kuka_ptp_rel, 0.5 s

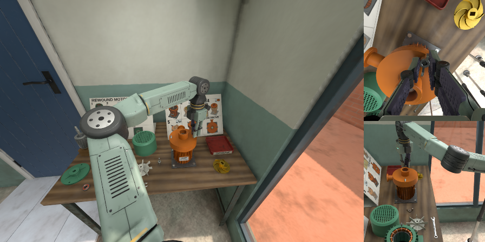R joints -29 111 85 92 69 95 1, 720 -174 196, 0 0 -100, -91 -41 0, 15. Torso joints 611. Base. Camera 243 -16 600, 82 -15 -56, -18 -98 0

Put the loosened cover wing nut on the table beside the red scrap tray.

PTP_REL {A1 0.03, A2 0.74, A3 0.07, A4 -0.35, A5 -0.67, A6 0.07, A7 -3.96}
GRIP(0.1)
